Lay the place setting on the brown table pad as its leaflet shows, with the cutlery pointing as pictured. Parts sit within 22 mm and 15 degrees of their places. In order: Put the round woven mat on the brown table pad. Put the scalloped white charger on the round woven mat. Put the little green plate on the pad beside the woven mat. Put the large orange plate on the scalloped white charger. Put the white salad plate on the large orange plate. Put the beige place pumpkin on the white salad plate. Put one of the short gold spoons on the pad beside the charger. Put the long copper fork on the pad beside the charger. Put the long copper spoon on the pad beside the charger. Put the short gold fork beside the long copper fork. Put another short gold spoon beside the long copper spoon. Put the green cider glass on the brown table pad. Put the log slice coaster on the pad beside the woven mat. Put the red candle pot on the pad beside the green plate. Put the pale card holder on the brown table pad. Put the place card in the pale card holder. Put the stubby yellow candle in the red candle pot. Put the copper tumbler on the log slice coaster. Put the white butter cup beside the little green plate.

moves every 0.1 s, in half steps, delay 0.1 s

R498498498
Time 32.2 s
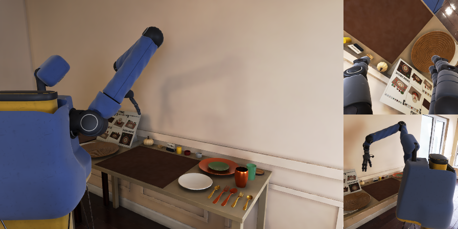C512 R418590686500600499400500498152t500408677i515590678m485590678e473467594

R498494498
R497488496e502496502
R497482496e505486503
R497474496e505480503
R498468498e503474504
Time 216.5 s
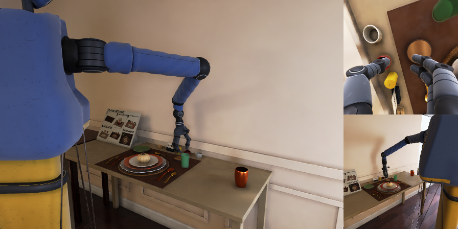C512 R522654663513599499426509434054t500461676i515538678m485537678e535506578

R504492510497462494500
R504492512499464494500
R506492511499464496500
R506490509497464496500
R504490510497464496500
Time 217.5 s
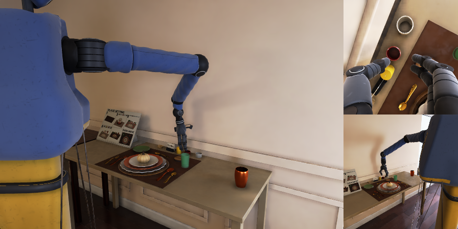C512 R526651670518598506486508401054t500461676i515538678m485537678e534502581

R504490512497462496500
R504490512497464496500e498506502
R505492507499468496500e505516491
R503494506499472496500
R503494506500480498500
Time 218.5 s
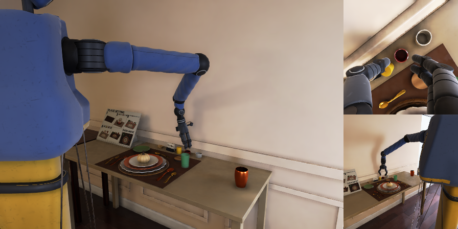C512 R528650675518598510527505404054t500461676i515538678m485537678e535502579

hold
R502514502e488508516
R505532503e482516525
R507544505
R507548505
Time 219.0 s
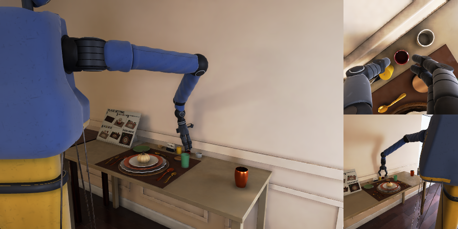C512 R529656676518598510527505404054t500461676i515538678m485537678e532504583

R506538501
R502524502
R502510498
hold
hold
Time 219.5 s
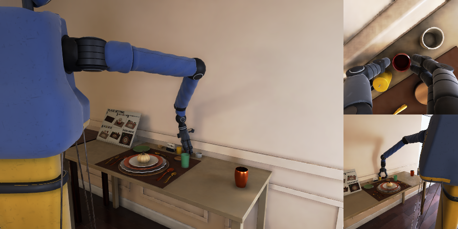C512 R531663676518598510527505404054t500461676i515538678m485537678e531508585

hold
Rt500504500i500496500m500496500
Rt500511500i500488500m500488500
Rt500511500i500488500m500488500
R498496498t500501500i500499500m500499500
Rt500502499i500500499m500499499
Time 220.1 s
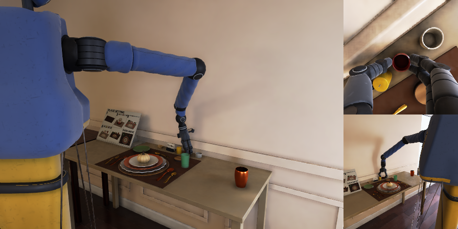C512 R531663676518598510527505404042t500467677i515530679m485531679e531508585

Rt500506498i500498498m500496498
Rt500507498i500496499
Rt500508498i500494499m500493498
R498492498
R493474495
R489448492
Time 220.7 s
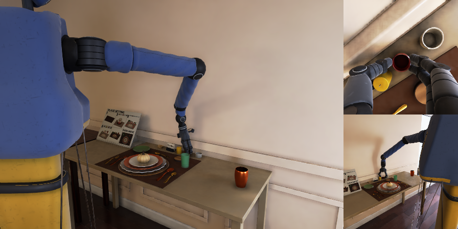C512 R530661676518598511527505404041t500467676i515531678m485531678e531507584

R482420491
R472404490500504500500
R449414498500514500500e497468509
R427438510498526500500
R412474522498534498500
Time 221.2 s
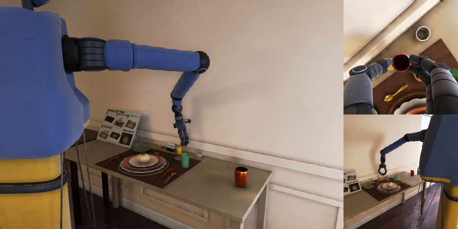C512 R520641676519598510518506402041t500467676i515531678m485531678e533498582

R407502527498538498500
R409518527498540500500
R409518527498540500500
R413516524500538500500e435526573
R409516525500538500500
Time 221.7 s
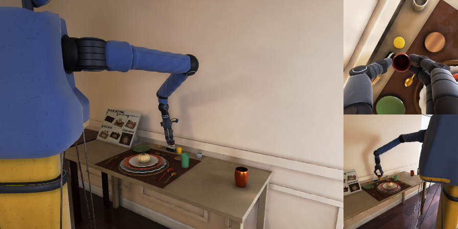C512 R497645684521598501482505402041t500467676i515531678m485531678e519503600

R409516527500538500500
R413518526500538500500
R415524526500536500500
R425528522500532500500
R444538515500524500500
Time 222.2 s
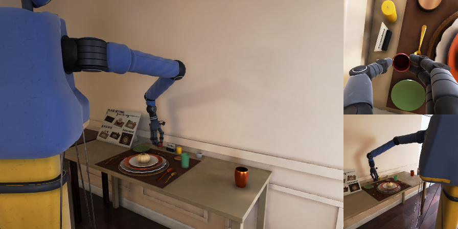C512 R474652692520598494450505414041t500467676i515531678m485531678e502512616

R469546507500514500500
R488540502e474528512
R496530499e483520507
R498514498502500500500e487514506
hold
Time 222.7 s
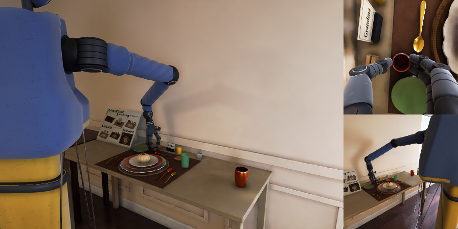C512 R470662693520598492444505417041t500467676i515531678m485531678e495519619

hold
hold
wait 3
R500496498
hold
R499496496
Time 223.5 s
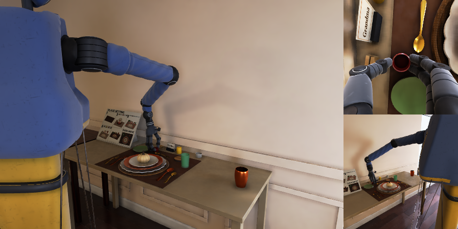C512 R470662693520598492444505417041t500467676i515531678m485531678e496518619

hold
hold
Rt500504499i500497499m500497499
R498498498t500499500i500499500m500499500
Rt500498500i500502500m500502500
R500494498t500497500i500503500m500503500
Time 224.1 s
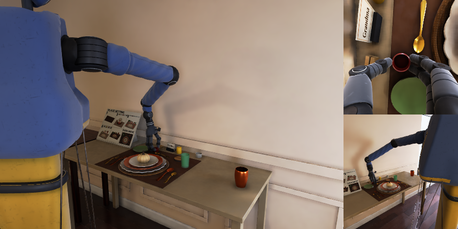C512 R470662693520598492444505417044t500466676i515531678m485532678e496519619

R500476498500502500500t500497500i500504500m500504500
R500458498502506502500t500494500i500507500m500507500
R500458502509516503500i500506500
R501474506512528502500
R503488508515534504500i500502500
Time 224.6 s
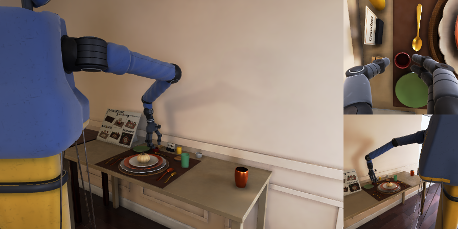C512 R471655694518598495435509425057t500459676i515539678m485539678e501516616

R503494508515534504500
R503494508515534504500
R501492508515534506500
R501492508517534505500
R503494506517534503500
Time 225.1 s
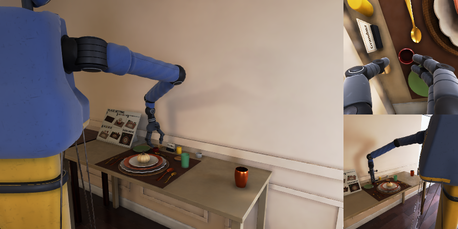C512 R472655697515599504414515451058t500459676i515540678m485540678e507518610

R501494506515534504500e514508486
R501494508515532506500
R501494508517534505500
R503494508517534503500
R501494506515534504500
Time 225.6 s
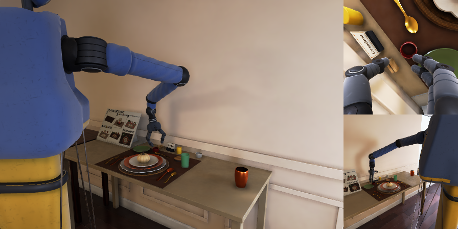C512 R473654699515598513403517483058t500459676i515540678m485540678e511520606

R501492508515534504500
R501494506517534503500
R501494506517534505500
R503494508517534505500e507508491
R502494510517534503500
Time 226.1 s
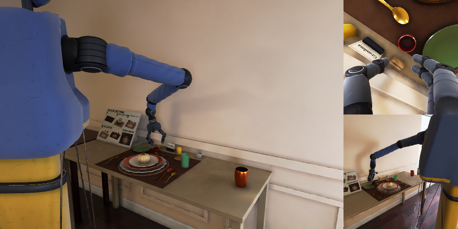C512 R474653702517596522402513517058t500459676i515540678m485540678e514522602

R499494508515534504500
R501494506515534504500
R501494506517532503500
R501496506517532503500
R501494508515534504500
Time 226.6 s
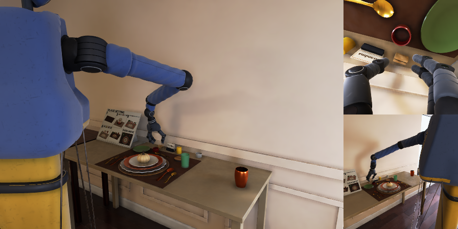C512 R475653705522593530412506548058t500459676i515540678m485540678e515525600

R501494508515534504500
R501494508517534503500
R501494508517532503500e492512503
R501496506515530504500
R499494506511526502500
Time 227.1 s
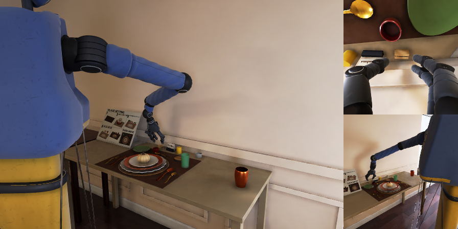C512 R476652708529589534431495572058t500459676i515540678m485540678e514528600

R498496502508520501500
R498494502506512501500
R500496500504506501500
hold
hold
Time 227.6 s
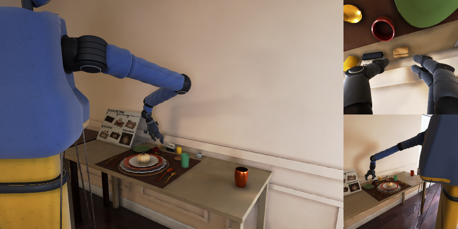C512 R477652708532588535440490579058t500459676i515540678m485540678e513530600

hold
hold
R506510501499498506500
R515524508500496512500
R522538513500498512500
R517544516499498508500
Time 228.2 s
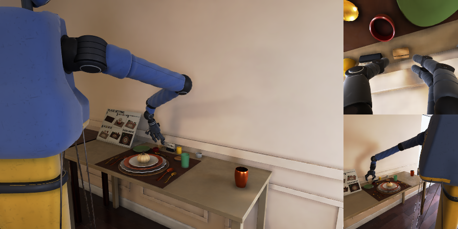C512 R479657710526590535439487578058t500459676i515540678m485540678e514532598

R510540515
R506528511
R503514504
hold
Rt500499501
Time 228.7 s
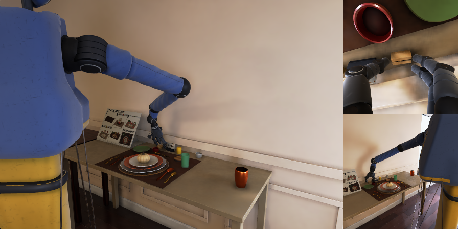C512 R481664713524590535439486578058t500460676i515540678m485540678e512535599

hold
Rt500503501i500496500m500496500
Rt500511500i500488500m500488500
R500500500t500511500m500488500
Rt500503500i500499500m500499500
Rt500503499i500498499m500501500
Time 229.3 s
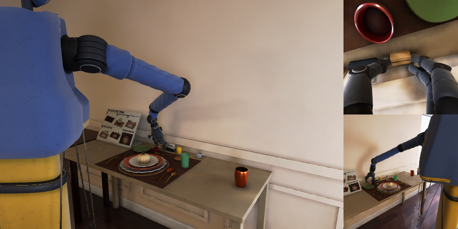C512 R482664713525590535439487578043t500466677i515533679m485530678e512535599

Rt500506498i500495498m500499499
hold
Rt500508499i500492499m500495499
Rt500507499
hold
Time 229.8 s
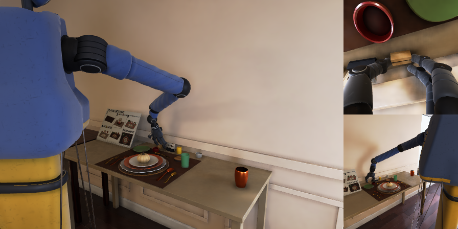C512 R482664713524590535439486578041t500468676i515534678m485528677e512535599

R498498498t500507498i500490498m500498500
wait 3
R497494496e499496504
R494478489
R492460477
R500450449500496500500
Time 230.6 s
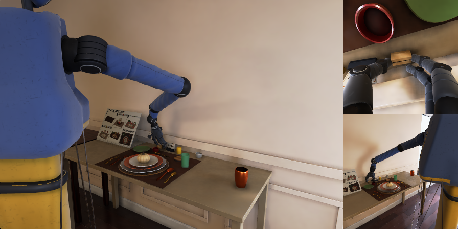C512 R481662712524590535439486578039t500468676i515534678m485526677e514533598

R514452423500492500500
R532464406500488500500e569468426
R539482403500488500500e567470423
R542496406500488502500e560474422
R537508415498488502500
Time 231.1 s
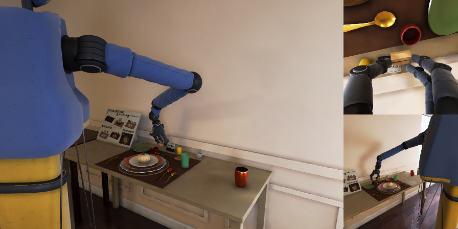C512 R487653690521590538432486572039t500468676i515534678m485526677e531525579

R526524437498490500500
R513538466
R504540485
R499532494
R500514498
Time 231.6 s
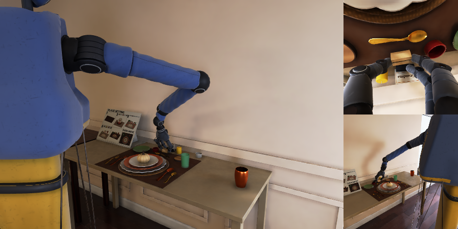C512 R492662679519590538428486568039t500468676i515534678m485526677e534526572

hold
hold
hold
hold
hold
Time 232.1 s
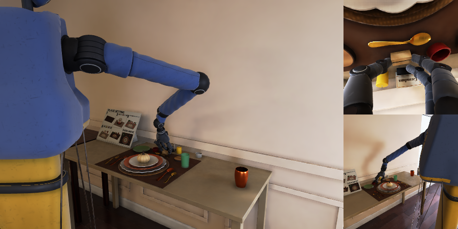C512 R492663679519590538429486569039t500468676i515534678m485526677e535526572

R496496499
R496496499
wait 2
R498498498t500503499i500495499
Rt500501500i500499500
R498498498t500499500i500502500m500502500
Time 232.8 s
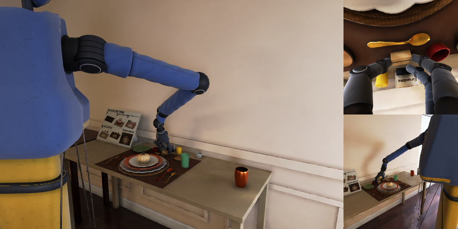C512 R492663679519590538429486568040t500467676i515534678m485526677e534527572

R498496498t500497500i500503500m500503500
R500482498t500496500i500503500m500505500
R500468498t500493500i500505500m500509501
R498464498t500495500i500502500m500509501
R498470500
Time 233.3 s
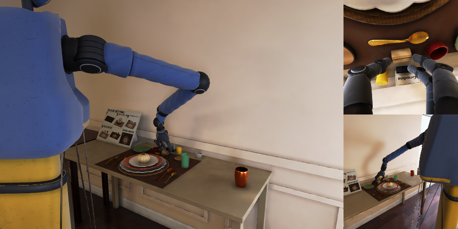C512 R492660679519590539428486568052t500462676i515539678m485533678e535525571

R498482500i500499499m500504500
hold
Ri500499500
hold
R498492498500498500500t500504500i500496500m500496500
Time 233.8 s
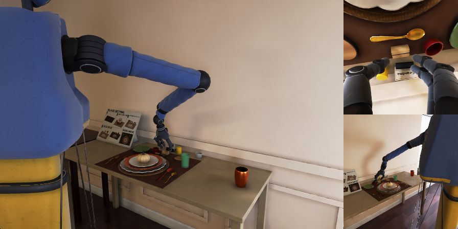C512 R492657679519590538429486569056t500460676i515539678m485538678e536524571

R500474498500494498500t500511500i500488500m500488500
R500456502497490496500t500511500i500488500e506480499
R503454506493480495500t500511500i500488500m500488500e506474501
R506460511491470493500t500511500i500488500m500488500e503478504
R508470513489464492500t500501500i500498500m500499500e501482506
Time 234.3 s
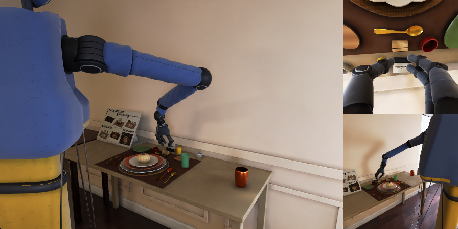C512 R493649681516591537419491558025t500475676i515523678m485523678e537519570

R506478513489462492500t500505499i500496499m500497499
R504486514489464492500t500501500i500499500m500499500
R504490514491464491500t500503500i500497500m500497500
R506494513490464489500t500504499i500496499m500495499
R506492511490464489500t500499500i500499500m500501500
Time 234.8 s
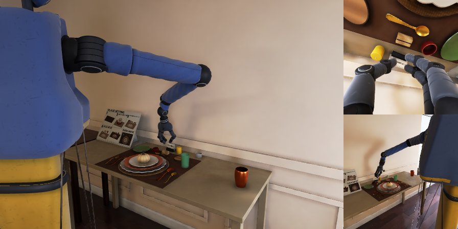C512 R495646685511594533404502527017t500479676i515519678m485519678e536516573

R506492513489464492500t500502500i500498500m500499500
R506494511489464492500t500501501i500499501m500499501
R504494514491464491500t500501500i500499500m500499500e484492529
R504494514490464489500t500501500m500499500
R506494513488464490500
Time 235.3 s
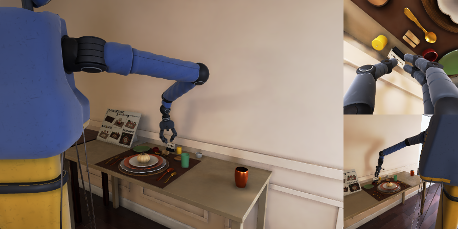C512 R497645688508596526401511492014t500481676i515517678m485518678e534514579

R506494513489464492500
R506494511489466492500
R506492511490464489500
R504492514490464489500
R504494514489464492500
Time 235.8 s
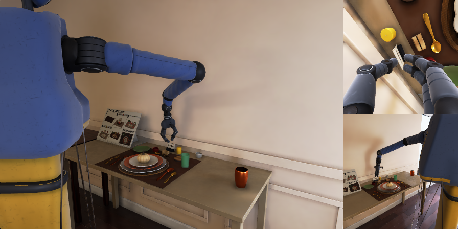C512 R499644692508598519410515458014t500481676i515517678m485518678e530512585

R504494514489464492500
R504494514490466489500
R502494512493468491500e475492534
R503494508493472493500
R503494506493480495500
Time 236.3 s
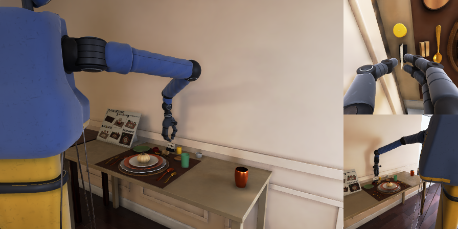C512 R500644696509599513429516432014t500481676i515517678m485518678e525510593

R502496502495488495500
R500496502497494496500
hold
hold
hold
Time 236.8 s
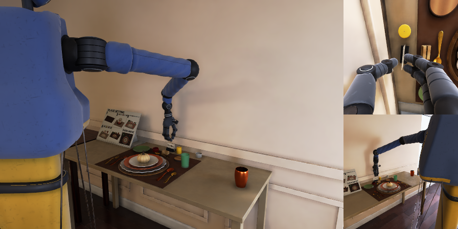C512 R501644696511599511433515427014t500481676i515517678m485518678e523509595

hold
R497510496
R499524496
R500532498
R498532498
R498526498
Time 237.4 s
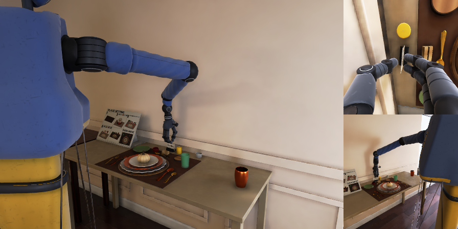C512 R501651696511599511433515427014t500481676i515517678m485518678e521513596

R499518496
R499508496
hold
R498496498
hold
Rt500503500i500497500m500497500
Ri500496500m500496500
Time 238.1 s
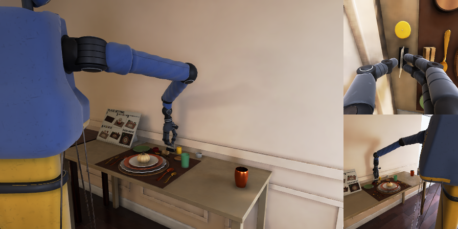C512 R501654696511599511433515427013t500481676i515517678m485518678e521514597

Rt500504500i500496500m500496500
Rt500504500i500496500m500496500
Ri500496500m500496500
Rt500504500i500496500m500496500
Rt500504500i500496500m500496500
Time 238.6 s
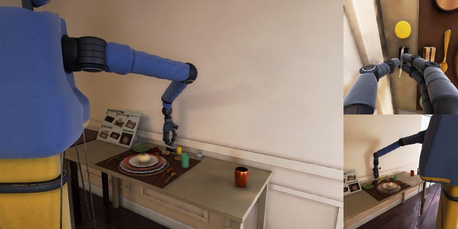C512 R501654696511599511433515427002t500487676i515511678m485512678e521514596

Rt500499500i500496500m500496500
Rt500501499i500498499m500499499
Rt500503498m500498498
R498494498m500500499
R497484496498500502500t500504499i500498499m500498500
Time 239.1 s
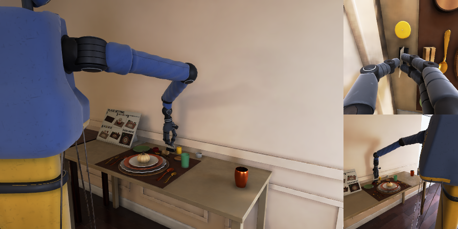C512 R501654696511599511433515427000t500488676i515510678m485510677e521514596

R497472496497500505500i500497499
R497464496497500505500
R494464491495498505500
R482474464489492508500
R468488440485488510500
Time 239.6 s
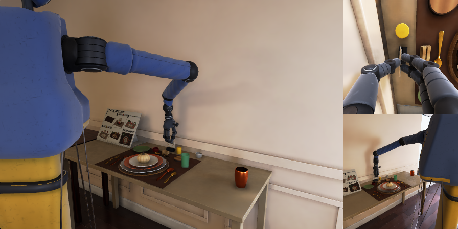C512 R500647695506600508434510426000t500489676i515509678m485510678e523511595

R465496433485488510500e509496491
R468498438485488510500
R476498453489490508500
R483500468493494505500
R489500483
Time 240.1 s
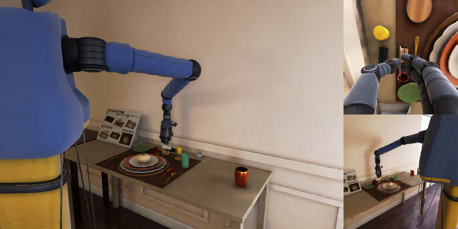C512 R492647680498600497441497419000t500489676i515509678m485510678e526510591

hold
hold
hold
hold
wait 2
R497498496m500497498
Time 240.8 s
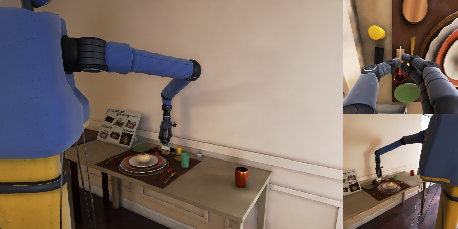C512 R491647679497600496442495419000t500489676i515509678m485510678e526510591

R497502496498500500500
R495506497
R495508497500502502500
R497508496
R497506496
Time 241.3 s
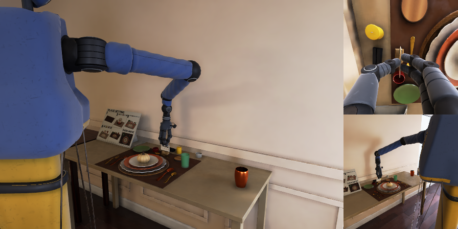C512 R491649678496600495441494419000t500489676i515509678m485510677e525512592

R496506499500500500500
R498508498
R500508498
R500508498
R498508498
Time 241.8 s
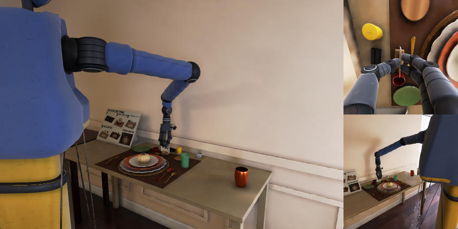C512 R491652678496600495441494419000t500489676i515509678m485510677e524513592

R497504496
R499500496
R500496498
hold
hold
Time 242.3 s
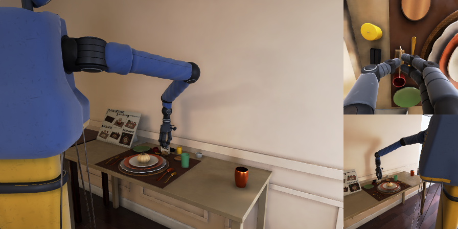C512 R491653678496600495441494419000t500489676i515509678m485509677e524514593

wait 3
R499496496t500502500i500499500m500499500
R499498496t500501500i500499500m500499500
Rt500499500i500501500m500501500
R498494498t500497500i500503500m500503500
R498476498t500496500i500504500m500504500
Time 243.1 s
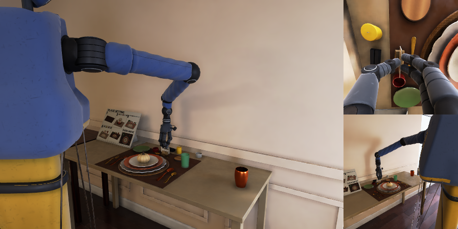C512 R491653678496600495441494419000t500488676i515510678m485510678e524513592

R502456498500504500500t500493500i500508500m500507500
R516456499504516499500t500485500i500515500m500515500
R529470502506528499500t500482500i500518500m500518500
R536484500508536499500i500514500
R537490502508538499500
